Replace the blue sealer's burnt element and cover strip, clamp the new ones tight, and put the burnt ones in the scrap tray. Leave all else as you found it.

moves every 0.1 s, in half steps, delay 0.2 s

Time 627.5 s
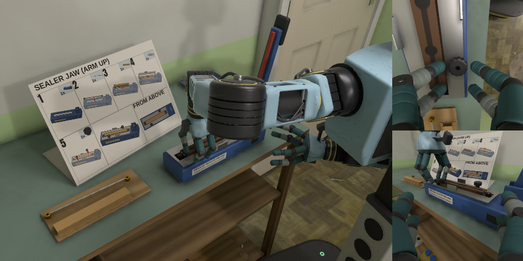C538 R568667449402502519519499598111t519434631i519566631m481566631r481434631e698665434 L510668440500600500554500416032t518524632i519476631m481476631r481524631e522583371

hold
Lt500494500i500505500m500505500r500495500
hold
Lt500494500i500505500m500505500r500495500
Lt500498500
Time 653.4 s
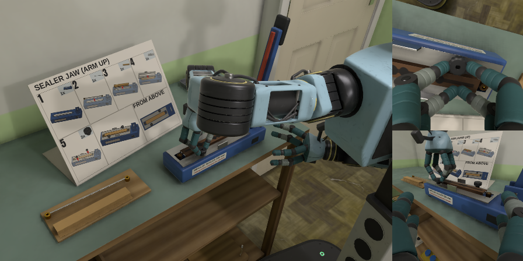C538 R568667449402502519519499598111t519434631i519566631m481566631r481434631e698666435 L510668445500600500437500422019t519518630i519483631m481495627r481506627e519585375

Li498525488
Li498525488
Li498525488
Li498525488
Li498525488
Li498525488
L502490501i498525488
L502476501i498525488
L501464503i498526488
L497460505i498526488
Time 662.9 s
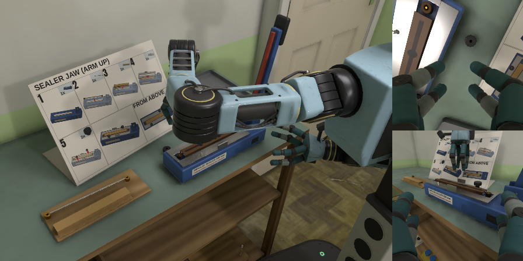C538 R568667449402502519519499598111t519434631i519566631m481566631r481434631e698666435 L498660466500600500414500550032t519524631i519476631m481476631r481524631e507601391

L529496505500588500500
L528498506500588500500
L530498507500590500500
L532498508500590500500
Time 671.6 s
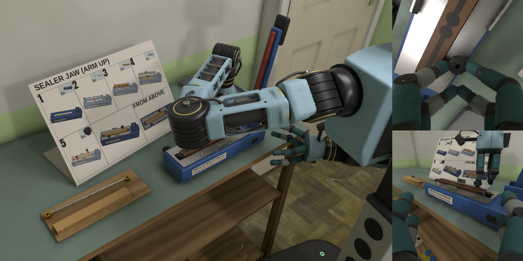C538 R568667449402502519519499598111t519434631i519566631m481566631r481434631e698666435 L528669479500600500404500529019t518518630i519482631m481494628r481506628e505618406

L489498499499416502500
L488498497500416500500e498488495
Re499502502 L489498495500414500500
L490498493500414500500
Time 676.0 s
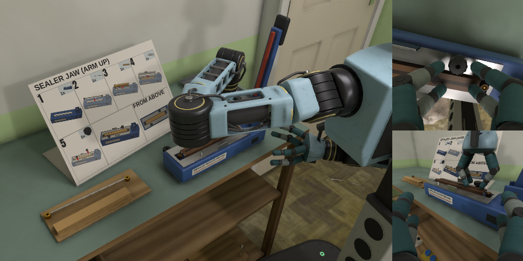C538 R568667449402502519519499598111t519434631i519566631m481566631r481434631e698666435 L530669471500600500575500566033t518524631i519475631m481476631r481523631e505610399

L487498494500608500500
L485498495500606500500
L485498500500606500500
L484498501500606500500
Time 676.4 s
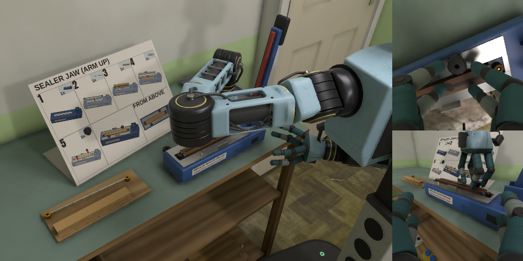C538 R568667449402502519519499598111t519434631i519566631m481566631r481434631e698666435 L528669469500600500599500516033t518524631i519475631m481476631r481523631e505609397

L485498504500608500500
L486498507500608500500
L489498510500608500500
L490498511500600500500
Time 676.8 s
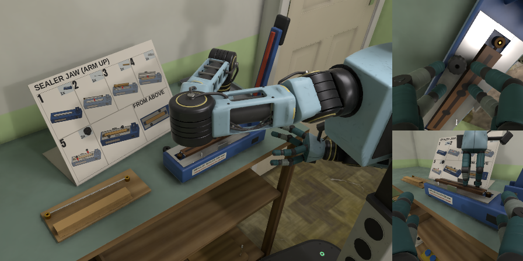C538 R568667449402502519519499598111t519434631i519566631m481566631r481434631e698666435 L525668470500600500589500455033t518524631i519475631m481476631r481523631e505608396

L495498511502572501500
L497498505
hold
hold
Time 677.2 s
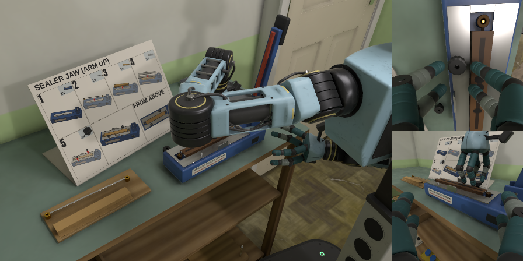C538 R568667449402502519519499598111t519434631i519566631m481566631r481434631e698666435 L523668471500600500555500416033t518524631i519475631m481476631r481523631e505609397

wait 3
Lt500496500i500505500m500505500r500496500
hold
Lr500496500
Lt500496500i500505500m500504500r500496500
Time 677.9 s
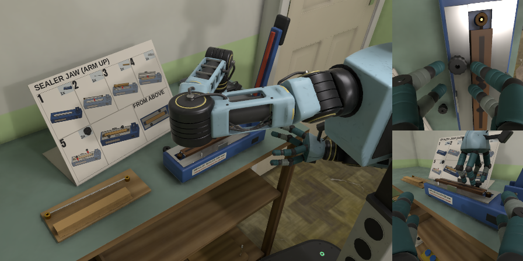C538 R568667449402502519519499598111t519434631i519566631m481566631r481434631e698666435 L523668471500600500552500415031t518524631i519476631m481477631r481523631e505609397

Li500504500m500504500r500496500
Lt500496500i500501500m500503500
Lt500496499i500508497m500507498r500493498
Lt500491496i500517493m500515494r500485494
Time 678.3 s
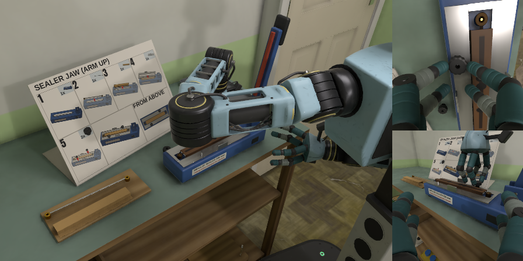C538 R568667449402502519519499598111t519434631i519566631m481566631r481434631e698666435 L523668472500600500553500415022t518519631i519481631m481482631r481518631e505609397

Lt500486494i500525489m500521490r500479490
Lr500484492
L503498497500486500500t500485494i500525489m500512494r500488494
L507498494500460500500
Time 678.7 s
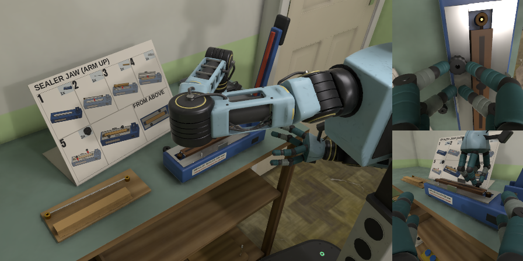C538 R568667449402502519519499598111t519434631i519566631m481566631r481434631e698666435 L523668472500600500553500415019t518517630i519482631m481494627r481506627e505609397

L510498492500434500500
L513498491500420500500
L513498491500416500500
L515498492500414500500
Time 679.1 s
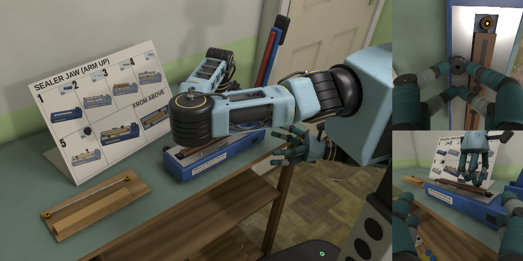C538 R568667450402502519519499598111t519434631i519566631m481566631r481434631e698666435 L523668471500600500567500426018t518517630i519483630m481495627r481506627e505608397

L516498494500414500500
L516500494500414500500
L517500497500414500500
L516498499498414499500
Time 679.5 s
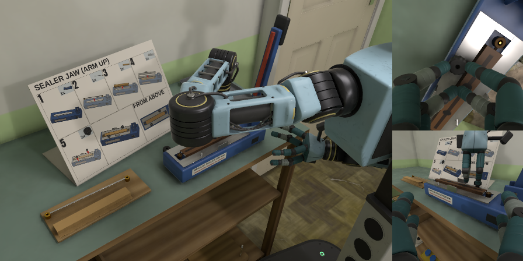C538 R568667450402502519519499598111t519434631i519566631m481566631r481434631e698666435 L525668470500600500595500468018t518517630i519483631m481494627r481506627e505608396

L515498500498414499500
L515500500500416500500
L514500502500416500500
L514500504500414500500
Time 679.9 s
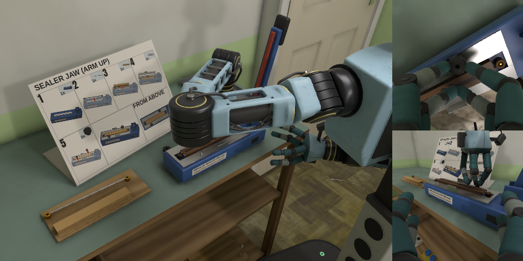C538 R568667450402502519519499598111t519434631i519566631m481566631r481434631e698666435 L528668469500600500598500518018t518517630i519483631m481494627r481506627e505609397

L513500506500414500500
L512500508500414500500
L511500510500414500500e498508514
L511500510500414500500
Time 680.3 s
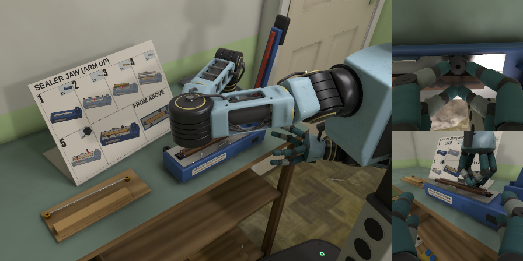C538 R568667450402502519519499598111t519434631i519566631m481566631r481434631e698666435 L530668470500600500577500563018t518517630i519483630m481494627r481506627e505610398

L510500511500414500500
L508500510500414500500
L506500511500414500500
L505500513500414500500
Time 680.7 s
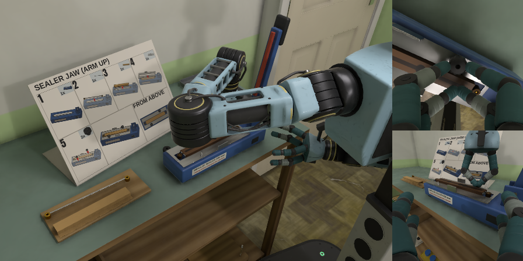C538 R568667450402502519519499598111t519434631i519566631m481566631r481434631e698665434 L531668472500600500537500593018t518517630i519483630m481494627r481506627e505612401

L503500512500414500500
L501500512500414500500
L499500513500414500500
L497500512500414500500
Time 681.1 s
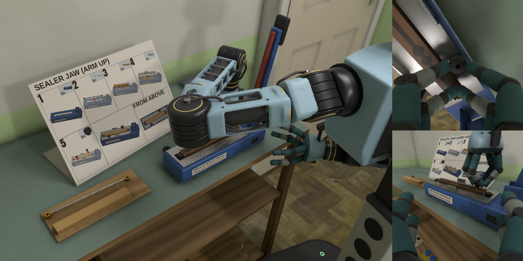C538 R568667450402502519519499598111t519434631i519566631m481566631r481434631e698665434 L532668475500600500487500599018t518517630i519483630m481494627r481506627e505615403

L495500511500414500500
L493500510500414500500
L491500509500414500500
L490500507500414500500
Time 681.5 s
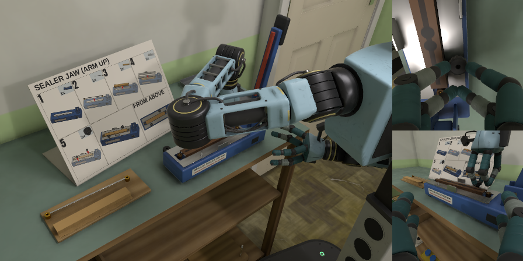C538 R568667449402502519519499598111t519434631i519566631m481566631r481434631e698665434 L531668477500600500441500581018t518518630i519483630m481494627r481506627e505617405

L490500507500414500500
L489500504500414500500
L489498504502416501500
L488498501502416501500
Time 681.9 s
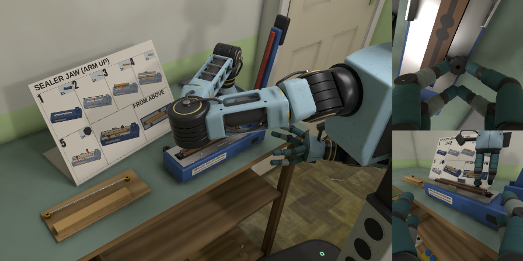C538 R568667450402502519519499598111t519434631i519566631m481566631r481434631e698665434 L529668478500600500409500542018t518517630i519483630m481494627r481506627e505618406

L489498499500414500500
L488498497500414500500
L489498495500414500500
L490498493500414500500
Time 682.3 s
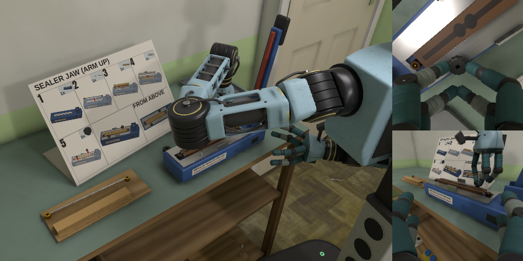C538 R568667449402502519519499598111t519434631i519566631m481566631r481434631e698665434 L527668479500600500400500493018t518517630i519483630m481494627r481506627e505618406

L490500493500414500500
L491500491499414502500
L494500493499430502500
L498500495500458500500
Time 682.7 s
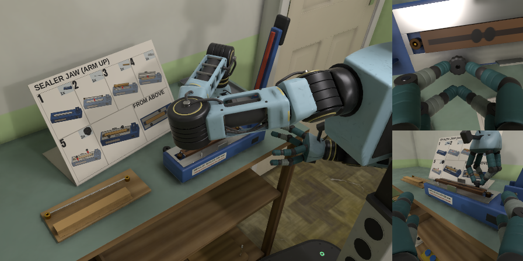C538 R568667450402502519519499598111t519434631i519566631m481566631r481434631e698665434 L524668478501600500417501445018t518517630i519483630m481494627r481506627e505617404

L501500498500482500500
hold
hold
hold
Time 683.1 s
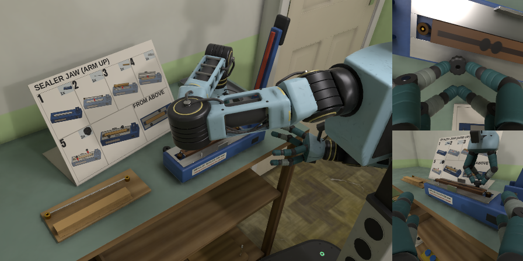C538 R568667449402502519519499598111t519434631i519566631m481566631r481434631e698665434 L523668477500600500437500422018t518517630i519483630m481494627r481506627e505616403

Lt500489496i499518493m500509496r500491496
Lt500496499i500506498m500503499r500497499
Lt500501500i500499500m500499500r500501500
Lt500503500i500497500m500497500r500503500
Lt500505500i500495500m500495500r500505500
Lt500506500i500494500m500488502r500511502
Lm500487503r500513503
Lt501501501m500489503r500511503
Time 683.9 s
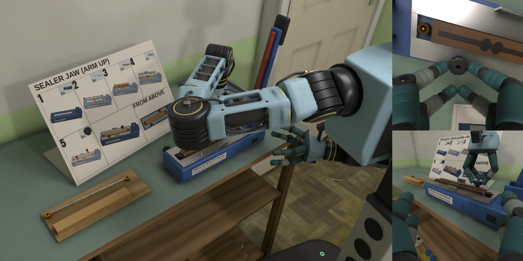C538 R568667449402502519519499598111t519434631i519566631m481566631r481434631e698665434 L523669477500600500438500422024t518521630i519480631m481492627r481509627e505616403

L503498499500506500500i500499500m500493502r500508502
L505498503500534500500m500495501
L508500506500568500500r500503501
L514500509500594500500e498502510
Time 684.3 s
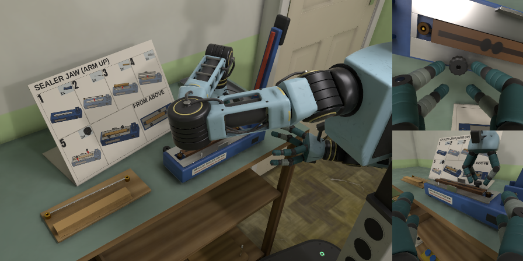C538 R568667449402502519519499598111t519434631i519566631m481566631r481434631e698665434 L523669477500600500437500422033t519525631i519476631m481479630r481521630e505616403

L516500508500604500500
L517498506502606501500
L519498502502606501500
L521498499500608500500
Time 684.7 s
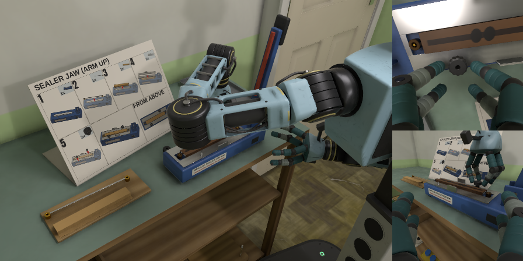C538 R568667449402502519519499598111t519434631i519566631m481566631r481434631e698665435 L525669478500600500409500459032t519524631i519476631m481476631r481524631e505617405

L521498499500608500500
L520500496500608500500
L519500493500606500500
L516498490500606500500
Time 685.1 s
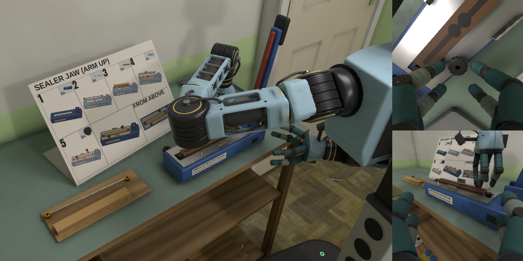C538 R568667449402502519519499598111t519434631i519566631m481566631r481434631e698666435 L528669479500600500402500521032t519524631i519476631m481476631r481524631e505617406

L515498487500606500500
L513498486500606500500
L509498485500606500500
L508498484500606500500
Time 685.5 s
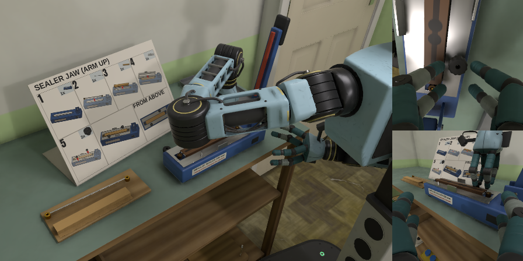C538 R568667449402502519519499598111t519434631i519566631m481566631r481434631e698666435 L530669477500600500433500574032t519524631i519476631m481476631r481524631e505617406

L506498483502608501500
L504500482502608501500
L499498482500608500500
L497500483500606500500
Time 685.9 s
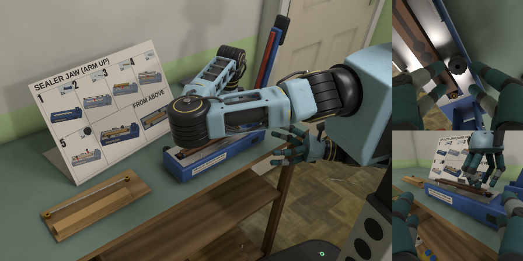C538 R568667449402502519519499598111t519434631i519566631m481566631r481434631e698666435 L532669475500600500490500599032t519524631i519476631m481476631r481524631e505615403

L494500484500606500500
L493500486500606500500
L491498487500608500500
L488498488500608500500
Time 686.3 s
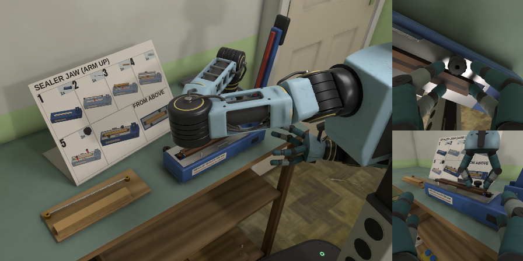C538 R568667449402502519519499598111t519434631i519566631m481566631r481434631e698666435 L531669472500600500551500586032t519524631i519476631m481476631r481524631e505612400

L487498490500608500500
L487500494500606500500
L486500498500606500500
L485500500500606500500
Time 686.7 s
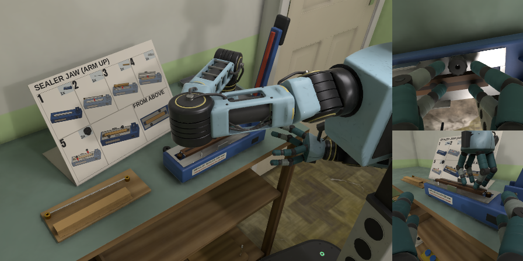C538 R568667449402502519519499598111t519434631i519566631m481566631r481434631e698666435 L529669470500600500592500539032t519524631i519476631m481476631r481524631e505609397

L484498501500608500500
L485498504502608501500
L488498508502608501500
L489498510502606501500
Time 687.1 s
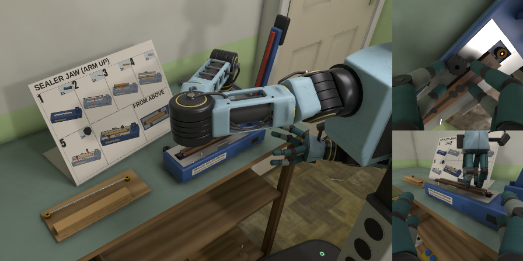C538 R568667449402502519519499598111t519434631i519566631m481566631r481434631e698666435 L526669469501600500597499478032t519524631i519476631m481476631r481524631e505608396

L490498511499600502500
L494498508499572502500
hold
L502500501500514500500
